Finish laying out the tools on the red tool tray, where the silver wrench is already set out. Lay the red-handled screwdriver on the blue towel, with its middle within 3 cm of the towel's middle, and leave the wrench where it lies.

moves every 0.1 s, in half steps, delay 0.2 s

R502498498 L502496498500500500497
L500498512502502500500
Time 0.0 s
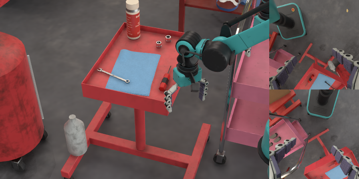C541 R616767611500600501409500458116e675649546 L535766537500600500409500458116e608646492

L499500534504506501494
L495504558506510501500
R502496500 L492508576506514501495
L488510585508516501500
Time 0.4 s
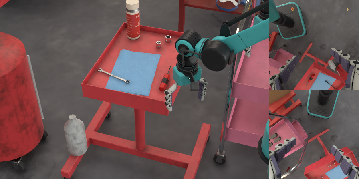C541 R616767611500600501409500458116e675649547 L535766540499600501408500460110e607646493

L487512593508518501495
L486514599510518500500
L487516607510520500495
R502498498 L484520611512520500500
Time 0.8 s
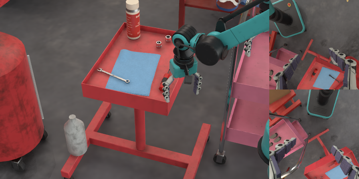C541 R616766611500600501409500458116e675649546 L533769554499600505405501468100e601647498

L484526615512522502495
L483530617514522502500
L483532617514524500494
L484532615514524500500
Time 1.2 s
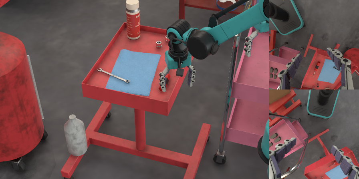C541 R616767611500600501409500458116e675649546 L530773572500599510402502480089e592650508

L484534613514524500495
L487538609514524502500
L487542607514524502494
L490546604514524502500
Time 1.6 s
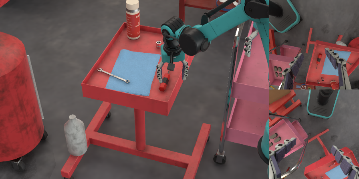C541 R616767611500600501409500458116e675649546 L527779591502599517400503494078e583655519

L490546602512524500495
L489548597512522500500
L489548593512522502496
L488548585512520502500
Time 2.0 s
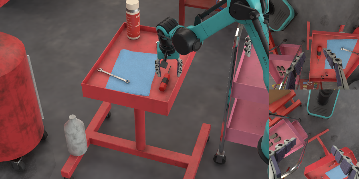C541 R616767611500600501409500458116e675649546 L525787608504597523400503507066e576663530

L490548575512520502497
L491546569512518502500
L492544564510518502497
L491542557508516501500
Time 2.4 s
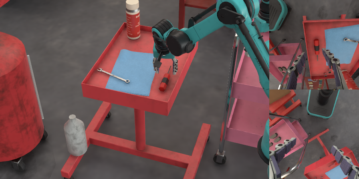C541 R616767611500600501409500458116e675649546 L523795622507596528402501519059e571673540

L492536547508514501500
L495526534506510501500
L499514518
hold
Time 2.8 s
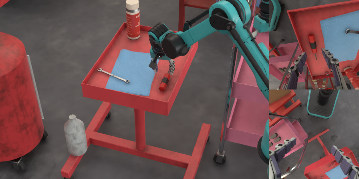C541 R616767611500600501409500458116e675649546 L521803632509594532404500528056e567682546

hold
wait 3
L502494498
L502492498
hold
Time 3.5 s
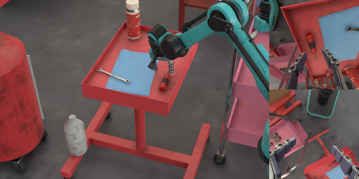C541 R616767611500600501409500458116e675649546 L521804633510594533404499530056e566685548

hold
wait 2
L504498499500500500496
L506502499
L507506497500500500493
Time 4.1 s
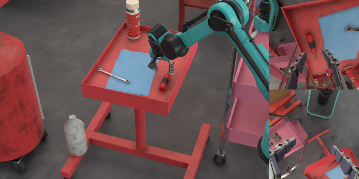C541 R616767611500600501409500458116e675649546 L521804633510594533404499530056e566684548

L507508497
L505510497
L504510499
L504512499
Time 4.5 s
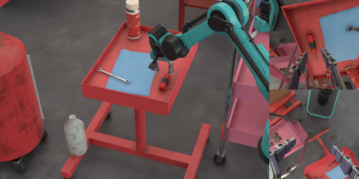C541 R616767611500600501409500458116e675649546 L522805633510594533404499530048e566685548

L504512499
L504512499
L504512499
L504512499
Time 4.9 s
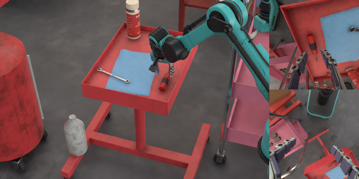C541 R616767611500600501409500458116e675649546 L522807633510594533404500530048e566686549

L504512499
L504510499
L504510499
L504510499
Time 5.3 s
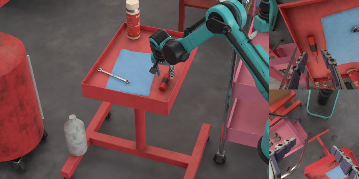C541 R616767611500600501409500458116e675649546 L522810633510594533404500530048e565688549

L504512499
L502512498
L502512498
L502512498
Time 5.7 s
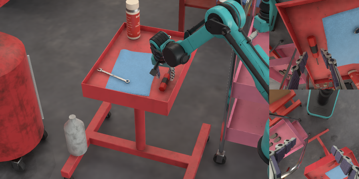C541 R616767611500600501409500458116e675649546 L523812633510594533404499530048e565689550

L502512498
L504512499
L504512499
L504512499
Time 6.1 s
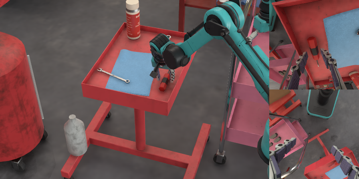C541 R616767611500600501409500458116e675649546 L523815633510594533404500530048e564691551

L502510500
L502508500
L502504500
hold
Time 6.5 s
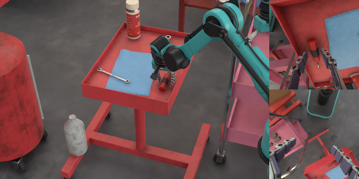C541 R616767611500600501409500458116e675649546 L523818633510594533404499530048e564692552

hold
hold
L502496498500500500486
hold
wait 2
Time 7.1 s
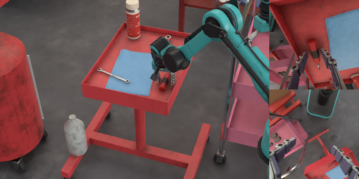C541 R616767611500600501409500458116e675649546 L523819633510594533404500530048e563693552

hold
hold
L502496500500500500484
hold
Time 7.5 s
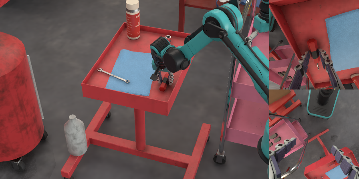C541 R616767611500600501409500458116e675649546 L523819633510594533404500530034e563693552

hold
hold
hold
hold
L500488498
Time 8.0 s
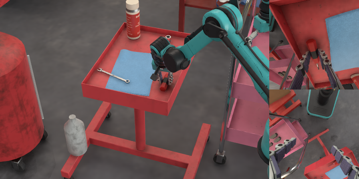C541 R616767611500600501409500458116e675649546 L523819633510594533404500530029e563693552

L500478500
L498468502
L495464503
L491462505502494500500
L487464504502488500500
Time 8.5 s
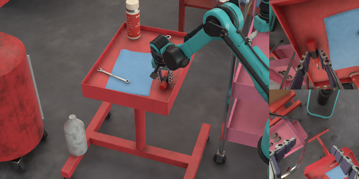C541 R616767611500600501409500458116e675649546 L523816633510594533404500530029e564692552

L481464507502480500500
L476464512500476500500
L471464516500472500500
L467466519500468500500
